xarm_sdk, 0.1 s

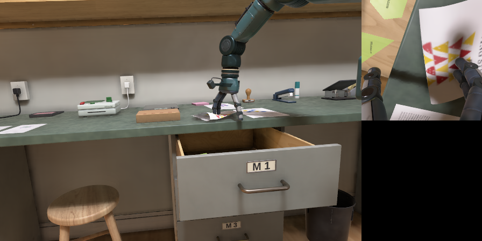R 540 309 206, 3 9 -100, 89 45 7, 103, tips 0 -66 122, 10 52 123, -10 51 123. Camera -228 532 336, 98 -8 -18, -9 -99 -5
arm.set_servo_cartesian([539.7, 309.2, 205.9, 175.8, -3.8, 117.3])
arm.set_gripper_position(825)
arm.move_thumb(0.0, -65.6, 121.5)
arm.move_index(9.7, 51.8, 123.2)
arm.move_middle(-9.7, 51.4, 123.2)

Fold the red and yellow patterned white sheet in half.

arm.set_servo_cartesian([541.4, 309.3, 201.2, 175.7, -3.8, 117.3])
arm.set_gripper_position(824)
arm.move_thumb(0.0, -65.0, 121.8)
arm.move_index(9.7, 51.7, 123.3)
arm.move_middle(-9.7, 50.9, 123.0)
